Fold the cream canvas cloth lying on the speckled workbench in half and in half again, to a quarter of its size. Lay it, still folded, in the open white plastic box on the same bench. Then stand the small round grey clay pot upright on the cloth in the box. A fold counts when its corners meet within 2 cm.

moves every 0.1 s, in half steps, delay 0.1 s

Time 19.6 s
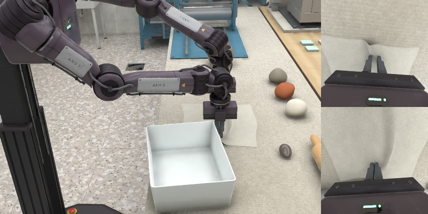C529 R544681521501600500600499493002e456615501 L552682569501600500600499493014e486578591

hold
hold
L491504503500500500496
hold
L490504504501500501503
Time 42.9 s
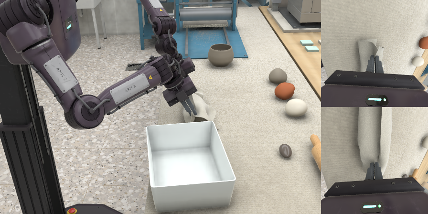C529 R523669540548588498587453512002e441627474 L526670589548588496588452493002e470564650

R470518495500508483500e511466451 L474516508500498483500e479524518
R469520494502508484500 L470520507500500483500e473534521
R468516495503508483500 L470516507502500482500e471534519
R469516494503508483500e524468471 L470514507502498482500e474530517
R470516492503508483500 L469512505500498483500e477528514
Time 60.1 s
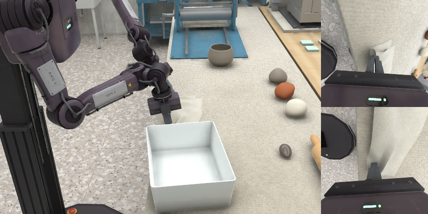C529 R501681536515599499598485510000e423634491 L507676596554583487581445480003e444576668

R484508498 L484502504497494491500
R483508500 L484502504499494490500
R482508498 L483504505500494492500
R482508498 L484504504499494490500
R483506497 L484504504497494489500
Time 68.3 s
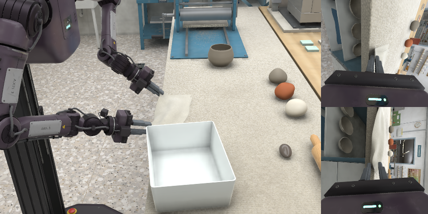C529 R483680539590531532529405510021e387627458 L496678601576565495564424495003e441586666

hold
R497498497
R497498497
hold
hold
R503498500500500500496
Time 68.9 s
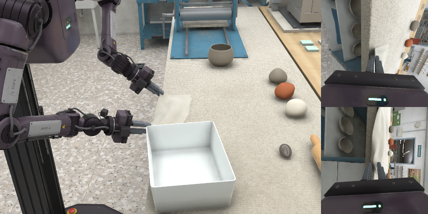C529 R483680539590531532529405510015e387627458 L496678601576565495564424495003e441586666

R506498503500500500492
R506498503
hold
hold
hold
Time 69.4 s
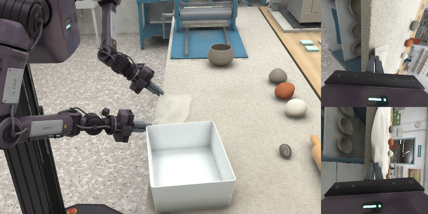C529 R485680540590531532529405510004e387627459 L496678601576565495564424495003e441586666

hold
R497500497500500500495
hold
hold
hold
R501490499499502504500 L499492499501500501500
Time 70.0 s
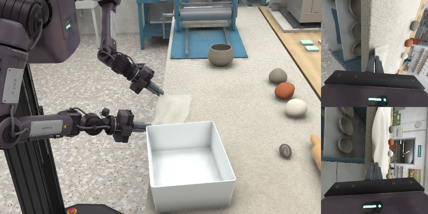C529 R485680539590531532529405510002e387627459 L496678601576565495564424495003e441586666

R504482496497504508500 L499484499501500504500
R507474496497504514500 L501476499500500506500
R509470497495506518500 L503472503500500508500
R514466497493508521500e508506509 L504468501501500510500
R517466497493508521500 L506466500501500510500
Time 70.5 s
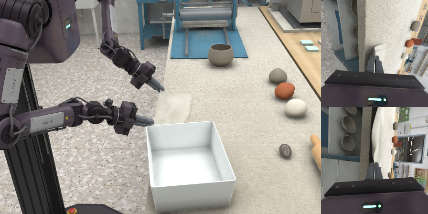C529 R487674539586543526541410512002e387627458 L497673601572569495569427495003e438581669

R516466496493508521500 L506468500500500511500
R516464496495508521500 L508468500500502511500
R517464495495508521500 L511468497500502511500
R520466495495506521500 L513468496501500513500
R523466495494506520500 L516468496501500513500
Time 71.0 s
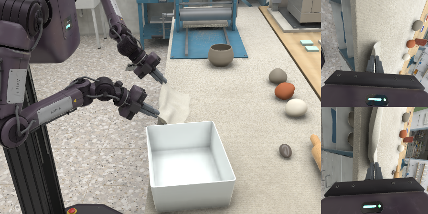C529 R492665538577561518559421514002e390630464 L500664601565576495576435494003e433573673

R526468495494506520500e545518540 L518468499501500513500
R527468496495506521500 L518468499501500513500
R528468495497506520500 L520468500501500513500
R530468496497506520500 L523470498501500513500
R531468498497504520500e609498517 L527474496501500513500
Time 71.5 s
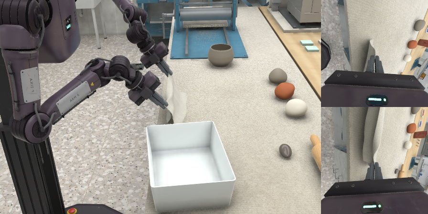C529 R500656537565575511574434513002e402634475 L506655601556583495582444494003e437569672

R531472498497504517500 L528474498503500511500e546494484
R530476493497504517500e612474483 L528474498503500511500
R530478491497504517500 L528476498503500511500
R531478492498504516500 L527480499503500511500
R530482496498504516500 L528484500501500510500
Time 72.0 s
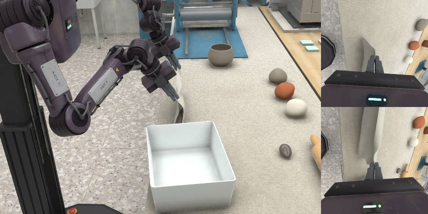C529 R509649536552585507584447512002e430630474 L515649601547588497588453493003e447567668

R534484498497504514500 L534482501501498510500
R538484496498504513500 L535484499501500510500
R538482494498504513500 L538484496500500508500
R538482494497504511500 L538486496501500507500
R540484495498504510500 L538486496501500507500
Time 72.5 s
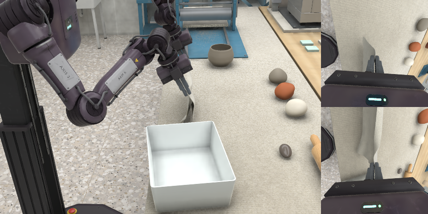C529 R520645536541591504591459509002e442626480 L525645600538592497592462493003e456566663

R540488495498504510500 L540488495501500507500
R541488494498504510500 L538488494501500507500
R537490495500502508500 L537488495501500507500
R531494498500502506500 L533490496501500504500
R521496496499502504500 L523492498
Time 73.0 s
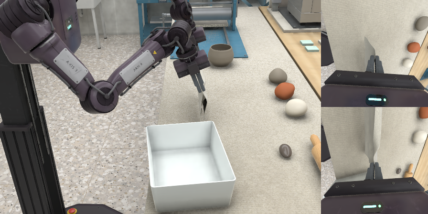C529 R531643535532595502594468507002e449622489 L536642599532595497595468493003e464565656

R511494495 L514494497501500501500
R503496497 L506496497
R500498497500500500500
hold
hold
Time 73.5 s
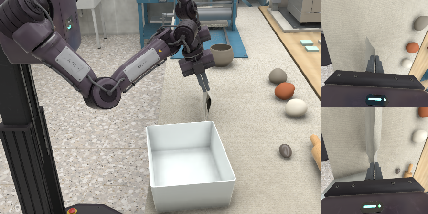C529 R534642535531595502595469506002e451620492 L539641599531595498595469493003e467565654

hold
hold
hold
hold
hold
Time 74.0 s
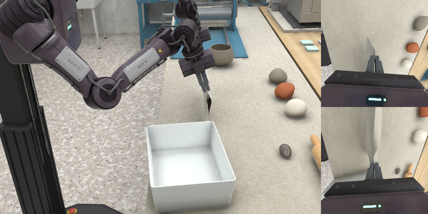C529 R534642535531595502595469506002e451620492 L539642599531595498595469493003e467565654

hold
hold
hold
hold
hold
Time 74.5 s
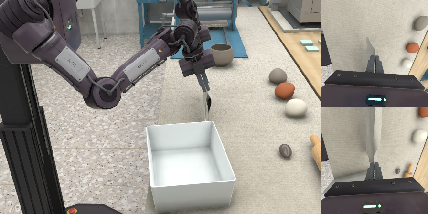C529 R534642535531595502595469506002e451620492 L539642599531595498595469493003e467565654

hold
hold
hold
hold
hold
hold
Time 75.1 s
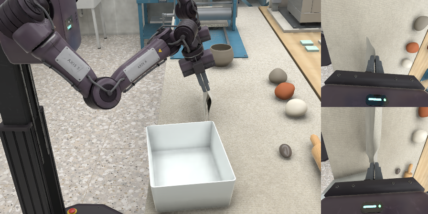C529 R534642535531595502595469506002e451620492 L539642599531595498595469493003e467565654

hold
R489500497 L492498500
R482502498500500497500 L483502500500500497500
R476506498500498494500 L476506501500500494500
R472508500500498492500 L473510501500500492500
R472510500500498492500 L473512501499500490500
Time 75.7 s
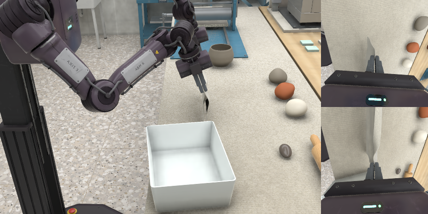C529 R531643535533594502594467507002e449622490 L537642599533594498594467493003e465566656

R472512500500500492500 L473514501499500490500
R475516500502500490500 L473518501500500492500
R479520498500500489500 L475520500500500489500
R480524497500500489500 L477524500500500489500
R480526497500500489500 L480526500499500490500
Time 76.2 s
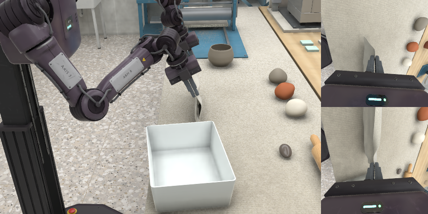C529 R525647536542591503591458507002e441627486 L530647600542591497591458493003e458568661

R482524498500500489500 L480526500499500490500
R482524498500500489500 L480526500500500489500
R480524500500500489500 L482528501500500489500
R479526501500502489500 L480528500500500489500
R479526501502502487500 L480526500499500487500
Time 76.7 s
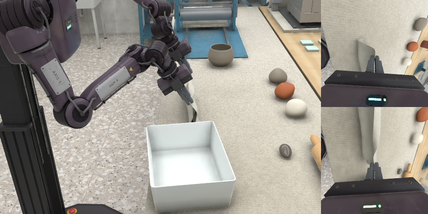C529 R520655536551586504586449508002e428633489 L525655600550586496586450493003e452571665

R480526500502500487500 L480526497499500487500
R480524500502500487500 L479524498500500489500
R482524498502500487500 L479522498499500487500
R482524498502500487500 L477522500499500487500
R483524500502500487500 L479522498499500487500
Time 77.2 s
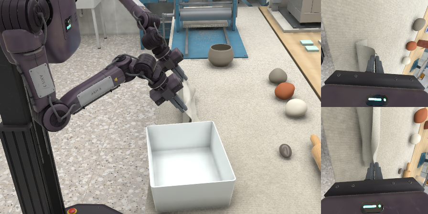C529 R515662536560580505580440507002e410636493 L520663601560580496580440494003e446574668

R482524501500500489500 L480522500499500487500
R480524500500500489500 L482522501500500489500
R480526500502500487500 L480524500500500489500
R483526500503500489500 L479524498499500487500
R482526501502500487500 L477522500499500487500
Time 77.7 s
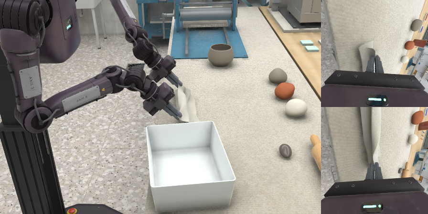C529 R511669537568573505573431506002e397636492 L515670601568573495573432495003e443577668

R479524501502500487500 L479520498499500487500
R477522500500500489500 L479520498499500487500
R479520498500500489500 L477520500499500487500
R482516498502500490500 L477516500500500489500
R484512498502500490500 L479510501500500489500
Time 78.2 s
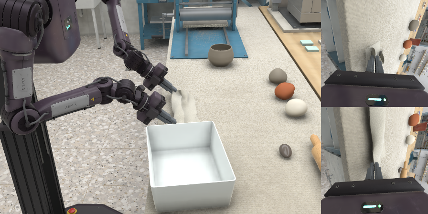C529 R506676537576565506565424505002e390634489 L509676601576565494565424495003e443583666

R489508497500500492500 L486506500500500492500
R492504497500500494500 L490504501
L494502500500500497500e509502494
R497500497
hold
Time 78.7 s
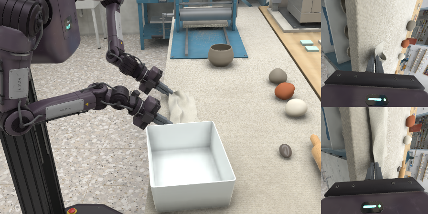C529 R503678537580560506560420505002e387634487 L505678602579561494560420495003e444586665

hold
hold
R494498497 L494498500
R490498498500498497500 L490498498
R487498498 L484500498500500497500
R486498497501498496500 L480500500500500494500e492514497
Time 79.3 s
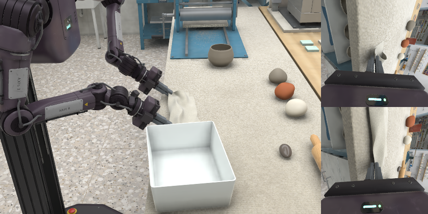C529 R502678537580560507560420505002e386633486 L505678602580560494560420495003e445586665

R484500498501498496500 L479502501
R483500500501498496500 L480502503500498494500e489516500
R483500500500496494500 L479502501
R482500498 L477500500501500496500
R480500497501498496500 L479498498500500494500
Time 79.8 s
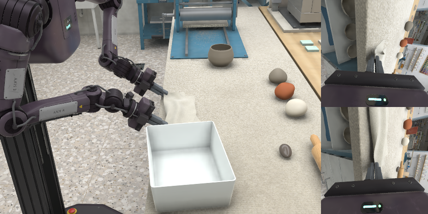C529 R498678538582557509556418506002e382632483 L500679602582557494557418496003e442590664

R480498497500498494500 L480498500
R482500498500496494500 L480500500500500494500
R480500500501496496500 L480500503
R480500500501498496500 L480502503500500494500e484514498
R482500498500498494500 L480500500
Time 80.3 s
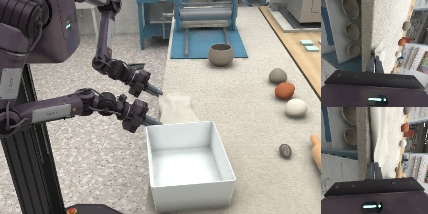C529 R493678538584553513553415507002e379630479 L495679603584553494553416496003e441593663

R484500498 L480500500500500497500
R486500497500498497500 L483498500500500497500e484510501
R490500498500498497500 L489498500
R493500498 L492498500500500497500
Le492504500
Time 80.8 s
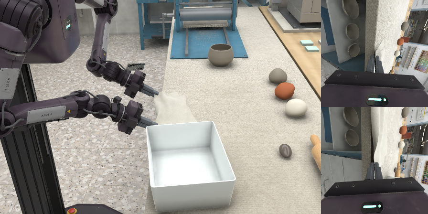C529 R490679538585551514550414508002e377629477 L491679603586551494551414496003e437596663

R497498497
R497498497
hold
hold
Re509502492
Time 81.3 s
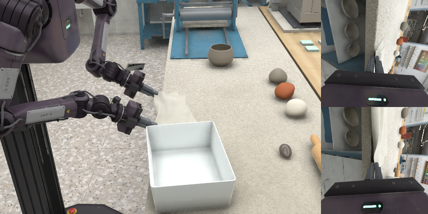C529 R489679538585551514550414509002e376629477 L490679603586550493550413496003e436596663

Re527506474
Re547508457
Re557508453
Re561504457
Re563502461
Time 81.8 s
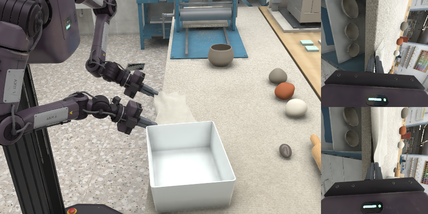C529 R489679538585550515550414508002e385630469 L490679603586550493550413496003e436596663

Re564500466
Re566498470
Re564494474
Re565492478
R499498499e560492484 L499496499501498501500
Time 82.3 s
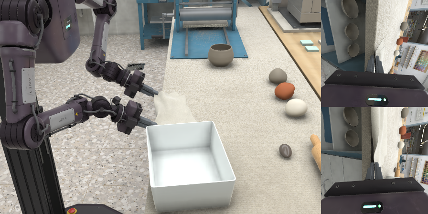C529 R489679538585550515550414508002e403630459 L490679603586550493550413496003e436596663

R500490500499500504500 L501490499500498506500
R501480501498500510500 L504480499501500510500
R503468500497500514500e513496496 L508472500501500516500
R507462499497500517500 L513466496501500518500
R511460497497500520500 L517462495503500520500
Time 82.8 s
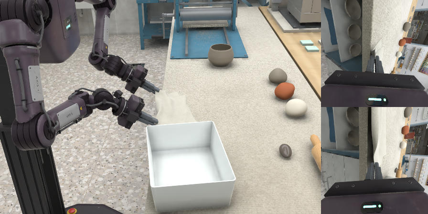C529 R490674538581558514557418510002e411628456 L492675603581558494558418496003e435591666

R513460499495500521500 L517464497501500521500
R516458499495500521500 L520466497501500521500
R517458500497500520500 L521468496501502521500
R517456497497500517500 L521466493500502520500
R520454497497500517500e534500515 L518466493500500520500
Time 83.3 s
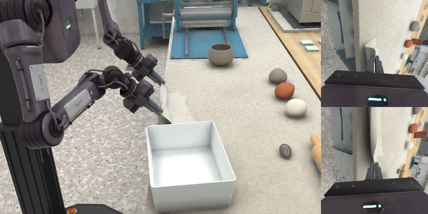C529 R495663538568573511571431512002e416628458 L498666602569572495572431495003e432576672

R521454499497502517500 L520466495503500520500
R523454498497502517500 L523468498503500520500
R525454498498502516500 L525468498503500520500
R525454498497502514500 L527468499503500520500
R530460496497502514500 L530470496501500518500
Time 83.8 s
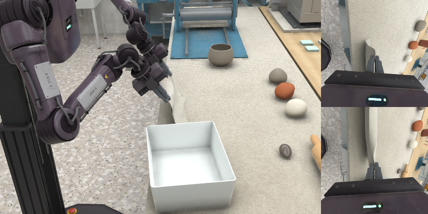C529 R502650538556582509581443513002e425629463 L506656602555583496583444494003e435571672

R533466496497504514500 L531472492501500518500
R531472495498502513500 L531476495501500516500
R533476493500502511500 L533480496503500514500
R533482496500504511500 L533484493501500513500
R535484496498504510500 L534488492501500513500e546498475
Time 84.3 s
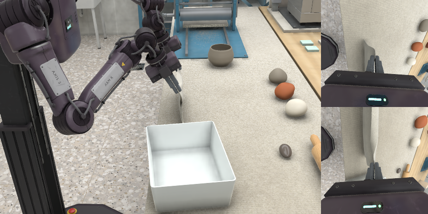C529 R511643537545589506588454512002e433629474 L515650601543590497590457494003e447572667

R537486495498502510500 L538490494503500511500
R538488494498502510500 L538488494501500510500
R540488495498502510500 L538490494501500510500
R541486496500502508500 L541490496501500510500
R544488496500504508500 L544490496500500508500
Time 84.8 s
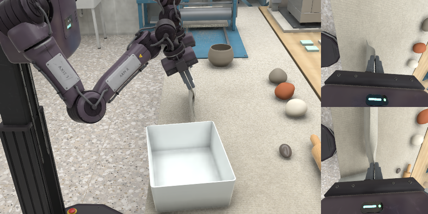C529 R523639536536593504593463510002e441626484 L526647599533595498594467493003e458572660

R545490495498504507500 L547490496501500507500
R547492494498504507500 L550492497501500507500
R545492492498504507500 L548496495500500506500e542486462
R540494492500502506500 L544496494501500504500
R533496493500502503500 L537494495503500503500e532486467
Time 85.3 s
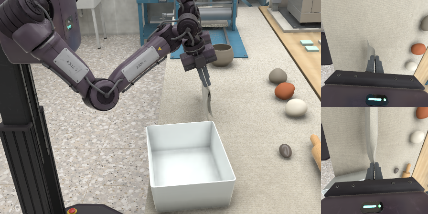C529 R536638535529596502595471507002e450621493 L540646599526597498596474493003e468571652

R524496496 L526496495
R514498497500502500500 L517498497500500500500
R506498497
R500498497500500500500 L499498499
hold
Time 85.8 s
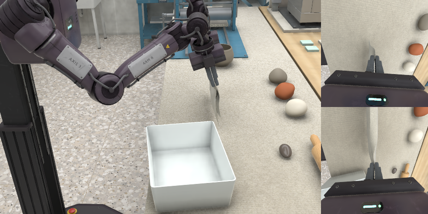C529 R542637534528596502596472506002e453618497 L546646598524597499597476493003e473569646

hold
hold
hold
hold
hold
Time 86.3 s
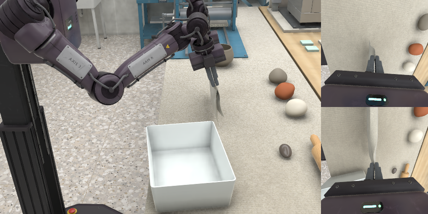C529 R542637534528596502596472506002e453618497 L546646598524597499597476493003e473569646

hold
hold
hold
hold
hold
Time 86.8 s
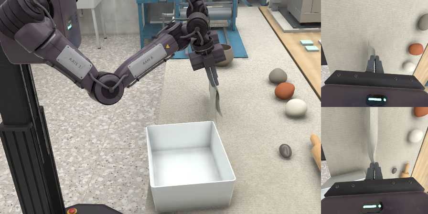C529 R542637534528596502596472506002e453618497 L546646598524597499597476493003e473569646

hold
hold
hold
hold
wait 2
R496504499499500504500 L497504500501500504500
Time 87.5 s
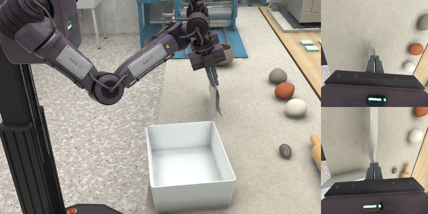C529 R542637534528596502596472506002e453618497 L546646598524597499597476493003e473569646

R493510498498498507500 L494512500501500507500
R490514498500498508500 L492520497500500508500
R487518498500498508500 L487524498500500508500
R486520500 L483522500
R483520500 L479520501
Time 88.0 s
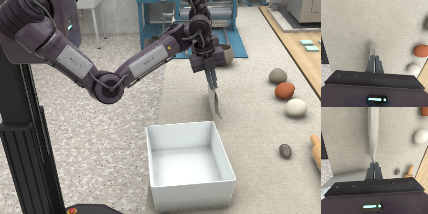C529 R540641535522598502597478508002e453618498 L545650598518598499598482493003e474570644

R476518501 L476518501500500497500
R470516501500500497500 L473516498500500494500
R469518500500500494500 L472514500502500493500
R470518498502500493500 L470512498500500492500
R472518497502500493500 L473512498499500490500
